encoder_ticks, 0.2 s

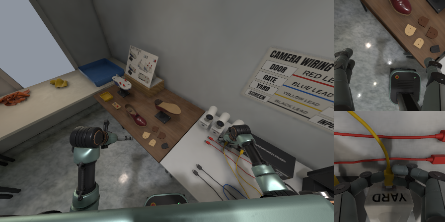R joints 0 30 88 24 -81 -49, 447 -440 30, 13 -10 -99, 67 74 2, 10, tips 0 -15 129, 12 12 130, -12 12 131. L joints -6 7 138 6 -108 95, 421 249 235, 42 0 -91, 0 -100 0, 126, tips 0 75 145, 12 -74 147, -12 -74 147. Torso joints 807. Base. Camera 130 -5 786, 65 -4 -76, -6 -100 0
2051,2384,3046,2323,1130,1495,10,0,-15,129,12,12,130,-12,12,131,1985,2122,3623,2116,824,3130,126,0,75,145,12,-74,147,-12,-74,147,807,0,0,2048

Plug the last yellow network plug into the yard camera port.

2063,2384,3030,2323,1132,1487,0,0,-2,121,12,1,123,-12,1,125,1986,2121,3622,2115,824,3129,126,0,75,145,12,-74,147,-12,-74,147,807,0,0,2048
